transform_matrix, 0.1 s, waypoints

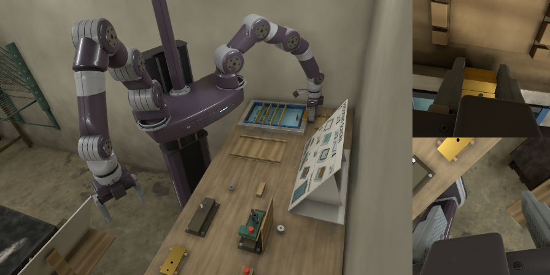R 322 -432 297, 0 0 -100, 0 -100 0, 94. L 173 604 36, 0 0 -100, 50 -87 0, 40. Base. Camera 956 -470 904, -71 39 -59, 57 81 -15
right matrix: 1.000 0.000 -0.002 0.322 0.000 -1.000 -0.001 -0.432 -0.002 0.001 -1.000 0.297; gripper: 0.094
left matrix: 0.868 0.496 -0.001 0.173 0.496 -0.868 -0.001 0.604 -0.001 0.000 -1.000 0.036; gripper: 0.040
base: 0.000 0.000 0.000

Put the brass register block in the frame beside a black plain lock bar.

right matrix: 1.000 0.000 -0.001 0.322 0.000 -1.000 0.000 -0.432 -0.001 0.000 -1.000 0.297
left matrix: 0.868 0.496 -0.003 0.173 0.496 -0.868 -0.001 0.604 -0.003 0.000 -1.000 0.033; gripper: 0.030
